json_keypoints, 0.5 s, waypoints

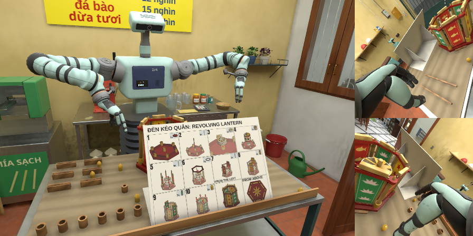R 459 -230 201, -1 15 -99, 91 41 5, 61, tips 13 -10 103, 13 89 104, 5 37 63. L 410 366 263, 0 0 -100, -87 50 0, 29, tips 12 -19 104, 17 -60 106, 3 -60 105. Base. Camera 1237 -321 510, -87 38 -33, 39 92 3
{"right": {"points": [460.9, -247.9, 319.6, 422.6, -246.4, 199.0, 495.9, -213.3, 203.0], "thumb": [12.8, -10.5, 103.3], "index": [13.2, 88.7, 103.8], "middle": [5.0, 36.6, 62.6]}, "left": {"points": [410.0, 365.8, 383.4, 389.0, 378.1, 263.3, 431.6, 353.5, 263.4], "thumb": [12.2, -18.5, 104.3], "index": [17.3, -60.3, 105.6], "middle": [3.2, -60.3, 105.4]}, "base": [0.0, 0.0, 0.000]}

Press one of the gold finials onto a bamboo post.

{"right": {"points": [460.9, -248.6, 248.4, 422.5, -247.1, 127.7, 495.8, -214.0, 131.7], "thumb": [13.1, -9.9, 103.8], "index": [13.6, 89.0, 104.6], "middle": [4.9, 36.6, 62.5]}, "left": {"points": [409.4, 366.2, 312.4, 388.3, 378.3, 192.4, 430.8, 353.9, 192.5], "thumb": [12.3, -18.3, 104.3], "index": [17.3, -60.4, 105.6], "middle": [3.2, -59.6, 105.3]}}
